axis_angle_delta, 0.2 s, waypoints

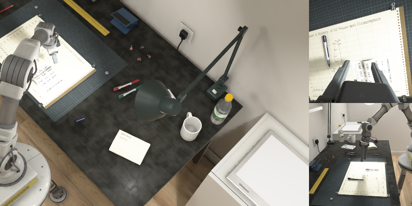R 473 270 104, 13 14 -98, -28 -94 -17, 50. Camera -82 -651 1674, 40 25 -88, 69 -71 11

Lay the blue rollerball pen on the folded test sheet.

position: 0.4 5.1 -0.5; rotation: -0.52 0.42 0.74 5.4
